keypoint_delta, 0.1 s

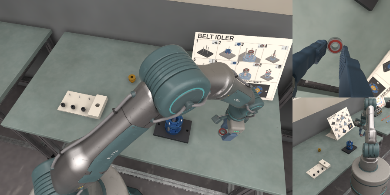R 298 829 400, 2 99 10, 8 -10 99, 34. Base. Camera 938, -3 83 56, 100 3 0

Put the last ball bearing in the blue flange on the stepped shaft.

R440476522496500505502502493 B500500500
